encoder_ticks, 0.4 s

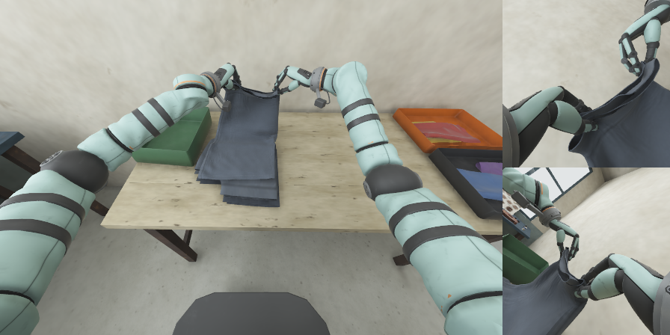R joints 72 26 -6 56 105 -69 -32, 726 -86 1057, 35 57 -75, 39 64 67, 1, tips 13 29 106, 18 44 106, 1 42 107. L joints 78 39 -48 76 35 -31 53, 750 47 1064, 64 -33 -69, -61 32 -72, 1, tips 12 -29 106, 19 -42 105, 3 -43 107. Torso joints 202. Base. Head 0 40. Camera 175 0 1320, 64 0 -77, 0 -100 0
2871,2339,1982,2683,3242,1266,1688,1,13,29,106,18,44,106,1,42,107,2939,2491,1497,2910,2441,1691,2646,1,12,-29,106,19,-42,105,3,-43,107,202,0,0,2048,2048,2503

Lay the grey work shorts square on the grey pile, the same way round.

2883,2332,1986,2646,3247,1264,1665,0,16,59,94,16,26,98,5,31,101,2948,2484,1483,2880,2454,1710,2632,0,15,-55,95,16,-26,98,5,-32,101,202,-91,0,2049,2048,2502
